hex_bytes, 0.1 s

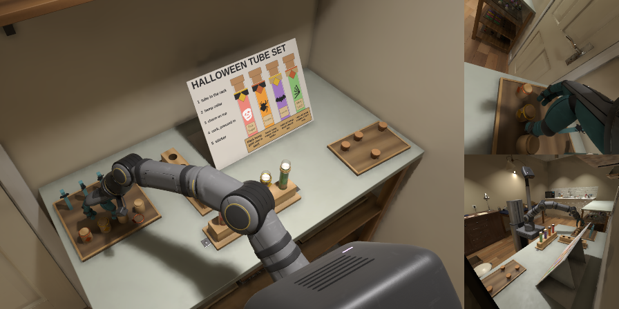R -346 883 582, 0 100 0, -100 0 10, 44, tips 13 11 104, 20 67 105, 5 68 105. Base. Camera 960, 0 74 67, 100 0 0

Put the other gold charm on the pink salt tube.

804813822800800800764800800800800800800800800800800800800
